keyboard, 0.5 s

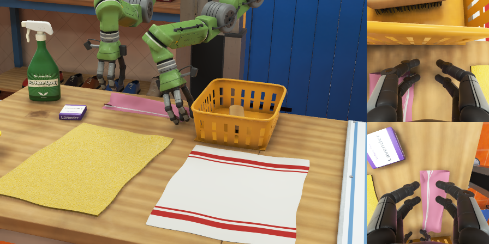R -216 602 1787, 2 100 6, 30 -7 95, 32, tips 18 -24 146, 18 24 147, -18 24 146, -18 -24 146. L 19 660 1656, 34 90 -26, -34 -14 -93, 32, tips 18 24 146, 18 -24 147, -18 -24 146, -18 24 147. Camera 685, 1 38 93, 100 -3 0

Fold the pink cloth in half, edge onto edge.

R> x1 L> d16 f2 w2
